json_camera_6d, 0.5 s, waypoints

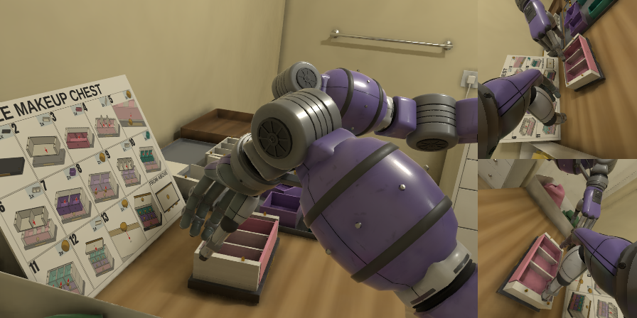R 20 70 793, -36 89 28, -23 21 -95, 71, tips 15 -12 123, 15 106 124, 6 42 78, -10 40 66. L -43 105 615, -50 84 22, 15 33 -93, 36, tips 15 -21 124, 21 -73 125, 4 -72 125, -13 -72 121. Base. Camera 426, 9 -94 -32
{"right": {"position": [0.020, 0.070, 0.793], "rotation": [0.903, 0.407, -0.134, -0.233, 0.205, -0.951], "gripper": 0.071, "thumb": [0.015, -0.012, 0.123], "index": [0.015, 0.106, 0.124], "middle": [0.006, 0.042, 0.078], "ring": [-0.010, 0.040, 0.066]}, "left": {"position": [-0.043, 0.105, 0.615], "rotation": [0.854, 0.433, 0.287, 0.146, 0.329, -0.933], "gripper": 0.036, "thumb": [0.015, -0.021, 0.124], "index": [0.021, -0.073, 0.125], "middle": [0.004, -0.072, 0.125], "ring": [-0.013, -0.072, 0.121]}, "base": [0.000, 0.000, 0.000]}

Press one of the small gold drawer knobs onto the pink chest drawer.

{"right": {"position": [0.026, 0.067, 0.803], "rotation": [0.893, 0.413, -0.179, -0.274, 0.183, -0.944], "gripper": 0.060, "thumb": [0.016, -0.004, 0.124], "index": [0.015, 0.092, 0.126], "middle": [0.006, 0.043, 0.075], "ring": [-0.010, 0.041, 0.065]}, "left": {"position": [-0.043, 0.105, 0.615], "rotation": [0.854, 0.434, 0.287, 0.146, 0.329, -0.933], "gripper": 0.036, "thumb": [0.015, -0.021, 0.124], "index": [0.021, -0.073, 0.125], "middle": [0.004, -0.072, 0.125], "ring": [-0.013, -0.072, 0.121]}, "base": [0.000, 0.000, 0.000]}
